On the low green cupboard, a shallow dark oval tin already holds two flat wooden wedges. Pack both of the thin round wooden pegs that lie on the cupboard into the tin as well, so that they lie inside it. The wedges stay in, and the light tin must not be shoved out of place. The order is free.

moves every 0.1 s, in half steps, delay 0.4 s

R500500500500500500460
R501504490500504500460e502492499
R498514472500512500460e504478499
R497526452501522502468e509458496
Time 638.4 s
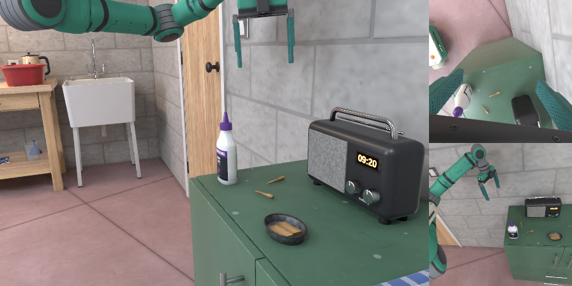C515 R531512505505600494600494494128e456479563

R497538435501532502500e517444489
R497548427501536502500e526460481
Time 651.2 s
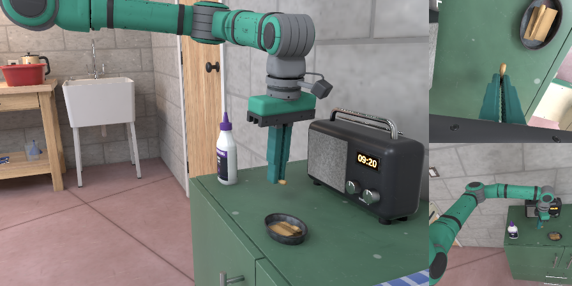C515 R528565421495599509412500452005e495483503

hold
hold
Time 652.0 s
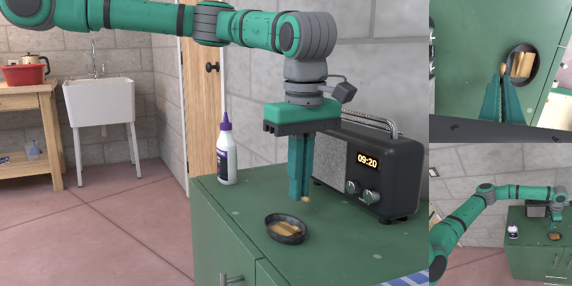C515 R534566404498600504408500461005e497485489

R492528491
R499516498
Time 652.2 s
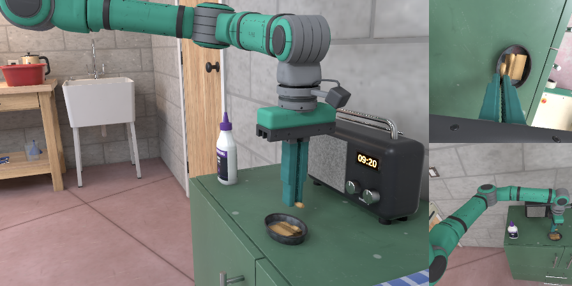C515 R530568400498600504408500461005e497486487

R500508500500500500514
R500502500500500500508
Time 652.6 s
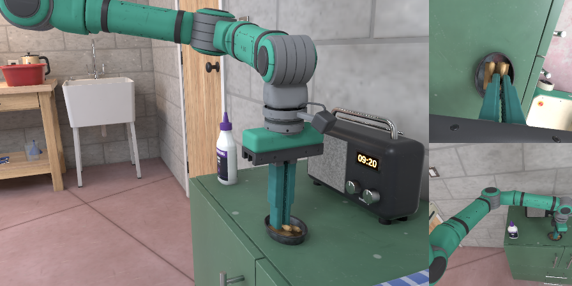C515 R525576395498600504408500461005e497490483

hold
hold
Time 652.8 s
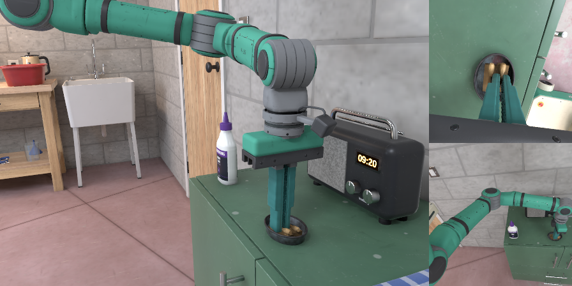C515 R525576395498600504408500461007e496491483

R500484500
R498464501
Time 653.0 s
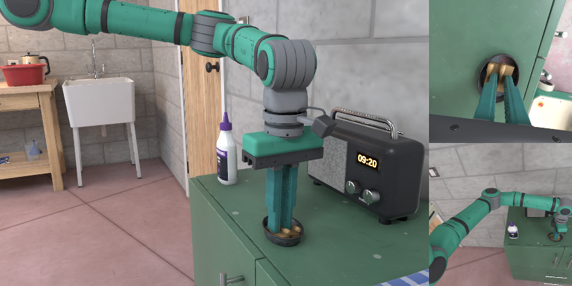C515 R525576394498600504408500461013e496491483

R498444504
R496430508500500500540e506458513
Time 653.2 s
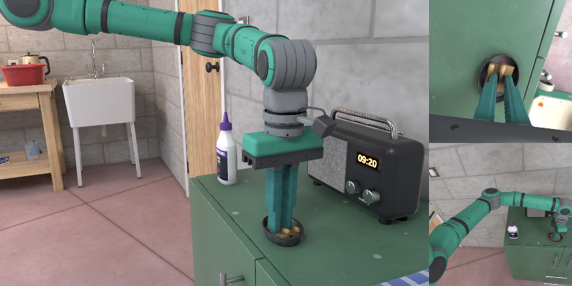C515 R525576394498600504408500461013e496491483

R489414517500500500540e506448523
R482406527500500500531e503446534
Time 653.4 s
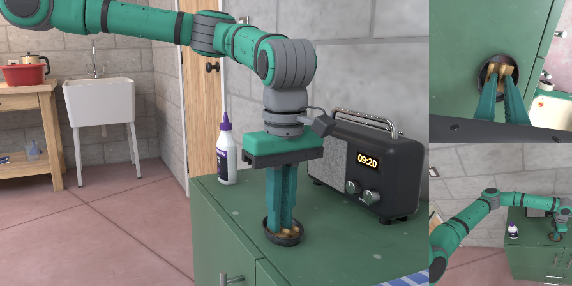C515 R525574394498600504408500461013e497489483

R470412542e499452549
R461428553501500502500e494462557
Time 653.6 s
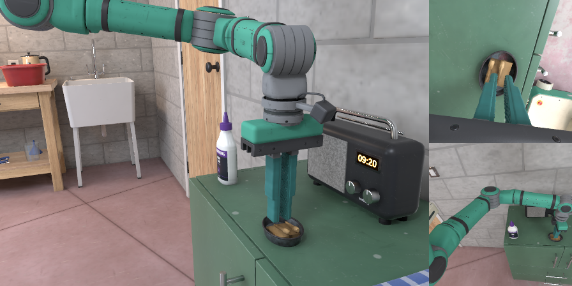C515 R524569395498600504408500461013e497487484

R464464548
R471496536
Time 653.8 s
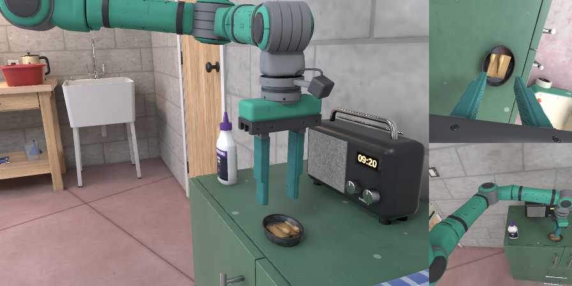C515 R523560396499600504408500461053e498482486

R483506518
R494502506
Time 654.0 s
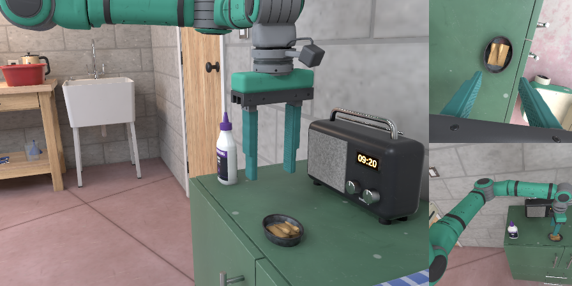C515 R519548402499600503408500461065e497474495

hold
hold
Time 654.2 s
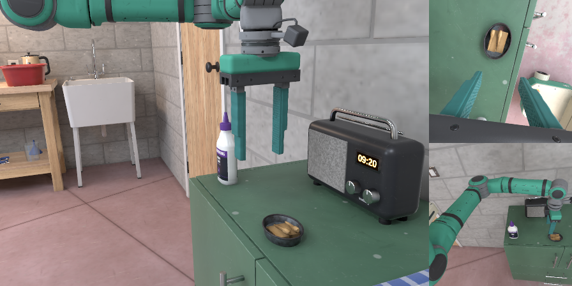C515 R516545406499600503408501461065e497474498

hold
hold
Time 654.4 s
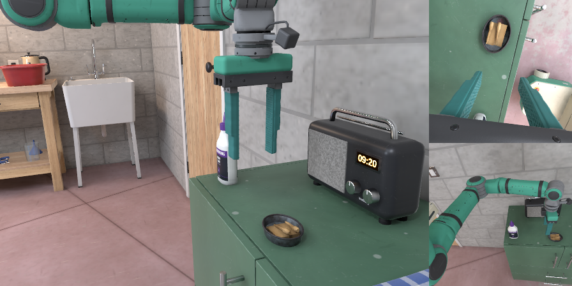C515 R514546408499600504408500461065e496475500

hold
hold
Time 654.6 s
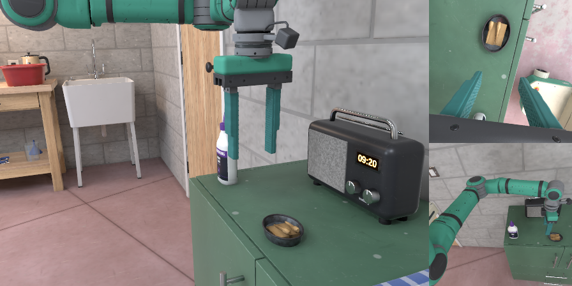C515 R514546408498600504408500461065e496475500

hold
hold
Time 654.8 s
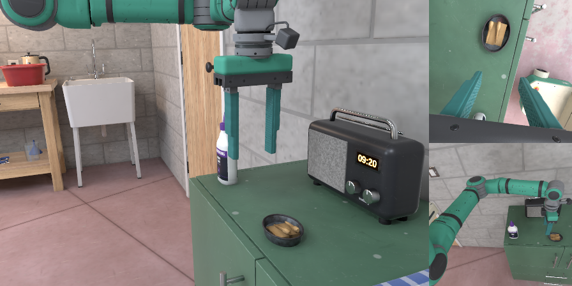C515 R514546408498600504408500461065e496475500

hold
hold
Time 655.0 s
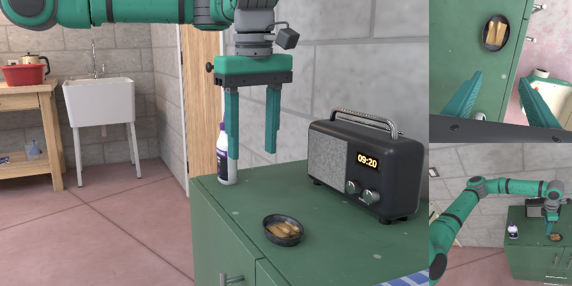C515 R514546408498600504408500461065e496475500

hold
hold
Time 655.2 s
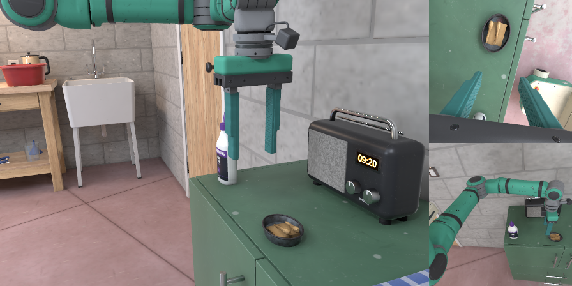C515 R514546408498600504408500461065e496475500

done
